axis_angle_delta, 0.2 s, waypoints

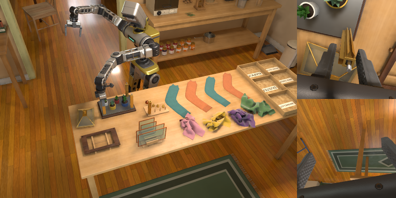R 445 -429 316, 28 9 -96, -93 27 -24, 110. L 570 302 144, 0 0 -100, 28 96 0, 34. Base. Camera 1095 1531 1449, -44 -57 -69, -81 59 3

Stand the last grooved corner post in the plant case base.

right position: 0.0 0.0 0.0; rotation: -0.13 -0.91 0.40 0.1
left position: 0.0 0.0 2.0
base: 0.0 0.0 0.0
